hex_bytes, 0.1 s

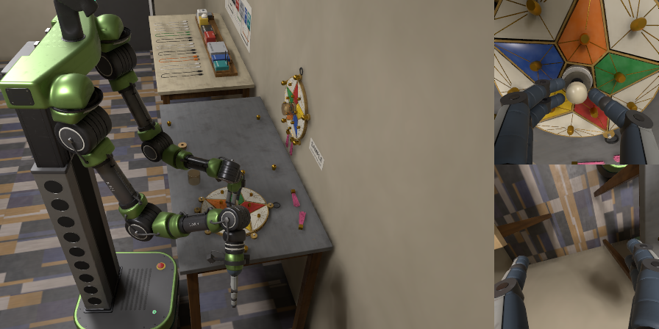R 0 1138 766, 0 100 0, -4 0 100, 126, tips 0 -75 146, 12 74 147, -12 74 147. L -4 1247 1237, 1 100 -2, 35 1 94, 30, tips 0 24 145, 12 -24 146, -12 -23 146. Base. Camera 2110, 2 64 77, 100 -4 0

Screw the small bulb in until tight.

8008008008008008000008008008008008008008008008008077FE806800800800D28800800800800800800800800800800800800
